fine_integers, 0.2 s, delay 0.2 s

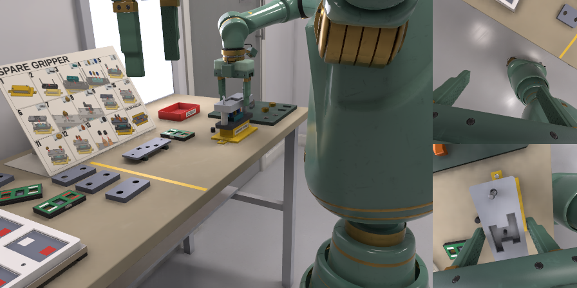R 383 -313 95, 0 1 -100, -96 26 0, 69. L 338 335 323, 0 0 -100, 0 -100 0, 110. Base. Camera 118 826 400, 26 -90 -35, -96 -26 -4
38346,-31342,9541,-19025,24910,59,6876,33777,33459,32256,31411,14,0,11000,0,0,0

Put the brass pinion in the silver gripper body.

38281,-31382,9934,-19039,24911,57,6585,33788,33414,32290,31418,12,8,11000,2,8,1
